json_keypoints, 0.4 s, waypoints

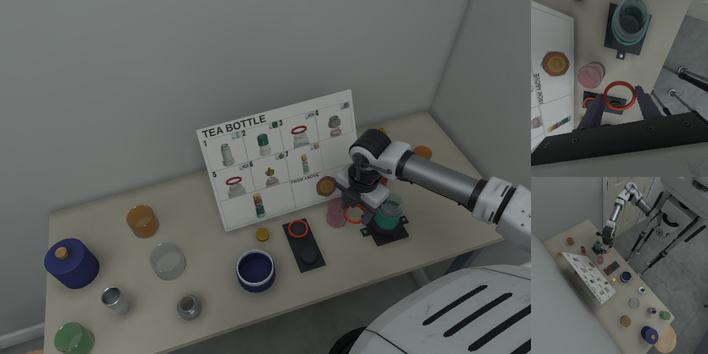R 608 -215 147, 0 0 -100, -93 -38 -1, 54. Base. Camera 199 126 951, 59 -18 -79, -36 -93 -6
{"arm": {"points": [607.6, -215.5, 267.2, 642.2, -201.1, 147.4, 573.9, -229.0, 147.1]}, "base": [0.0, 0.0, 0.000]}

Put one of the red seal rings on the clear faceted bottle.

{"arm": {"points": [608.5, -302.6, 290.4, 642.3, -294.5, 170.5, 574.9, -310.2, 170.4]}, "base": [0.1, 0.0, 0.000]}
